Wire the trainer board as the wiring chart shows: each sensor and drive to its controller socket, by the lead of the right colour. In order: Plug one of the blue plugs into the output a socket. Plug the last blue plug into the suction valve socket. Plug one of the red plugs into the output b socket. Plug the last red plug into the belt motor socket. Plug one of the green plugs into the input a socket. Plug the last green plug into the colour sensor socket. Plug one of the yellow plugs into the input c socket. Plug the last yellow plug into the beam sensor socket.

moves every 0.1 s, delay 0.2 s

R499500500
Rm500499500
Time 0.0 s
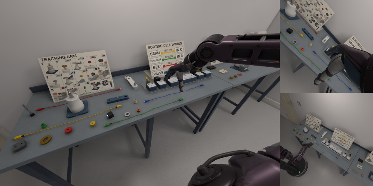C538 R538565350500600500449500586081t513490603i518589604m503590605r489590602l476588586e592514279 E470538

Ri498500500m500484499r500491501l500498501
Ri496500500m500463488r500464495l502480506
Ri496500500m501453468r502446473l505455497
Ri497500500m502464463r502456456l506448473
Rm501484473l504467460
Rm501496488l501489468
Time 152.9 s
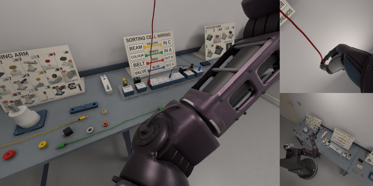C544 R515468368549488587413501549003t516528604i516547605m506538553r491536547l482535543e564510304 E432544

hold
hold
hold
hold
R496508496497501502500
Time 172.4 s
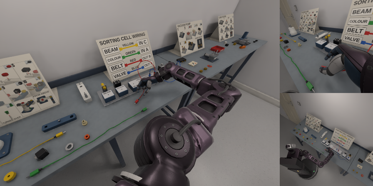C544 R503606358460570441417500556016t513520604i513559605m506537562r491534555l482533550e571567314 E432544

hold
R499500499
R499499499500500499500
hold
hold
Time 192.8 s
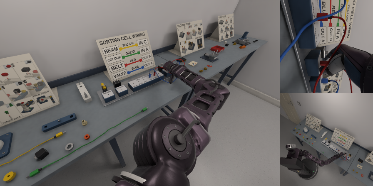C544 R554607426536563569428471563016t513519605i513559606m505536562r492533555l482533550e568570317 E432544

R489463480
R494455488499501499500
R498451496498501499500
R501450502497501498500e501465506
R502453504
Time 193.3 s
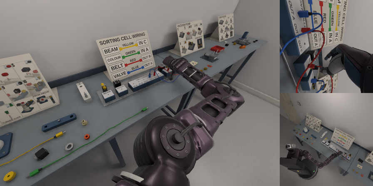C544 R550592419536563569429471564015t512520605i513559606m505536562r492533555l482533550e573567311 E432544

R502459504498501499500
R501472502499501499500
R499486501
hold
R499499500
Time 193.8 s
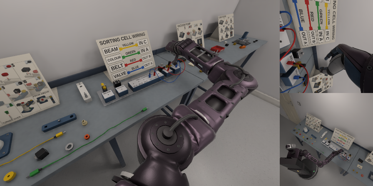C544 R552570420539565565429476566015t512520605i513559606m505536562r492533555l482533550e573552314 E432544

hold
hold
hold
B502505499
B504515498
B508526496
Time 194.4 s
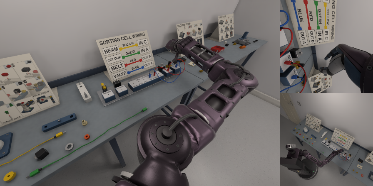C544 R552570420539565565429476566015t512520605i513559606m505536562r492533555l482533550e572552313 E432544

B511536495
B514545493
B516553492
B519559491
B520563491
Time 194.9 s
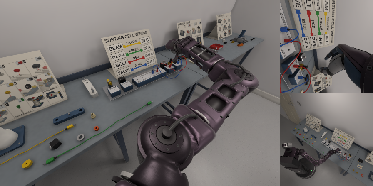C544 R552570420539565566429475566015t512520605i513559606m505536562r492533555l482533550e573552313 E432544

B520565491
B520566490
B521566490
B520562491
B518558492
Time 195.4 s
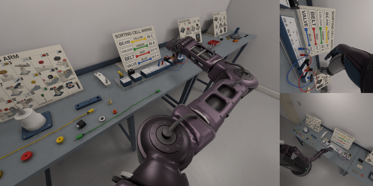C544 R552570420539565566429475566015t512520605i513559606m505536562r492533555l482533550e575552317 E432544

B515550493
B513543494
B510532495
B507523496
B504512498
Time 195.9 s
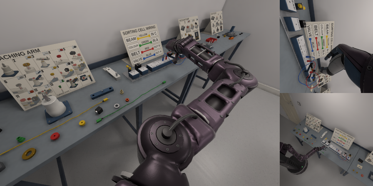C544 R552570421539565566429475566015t512520605i513559606m505536562r492533555l482533550e573552315 E432544

hold
hold
hold
hold
hold
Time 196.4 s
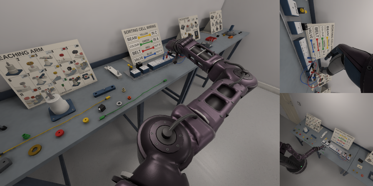C544 R552571421539565565429476566015t512520605i513559606m505536562r492533555l482533550e573552314 E432544

hold
hold
R496508495499501499500
R494517490497502498500
R491528484495502496500
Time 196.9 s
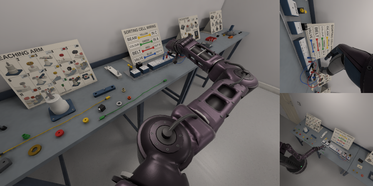C544 R552571420539565565429476567015t512520605i513559606m505536562r492533555l482533550e573553314 E432544

R489535481494503496500
R488541479493504495500
R488543478492504495500e501515497
R487544477491504495500e500515498
R487543477492504496500e499514499
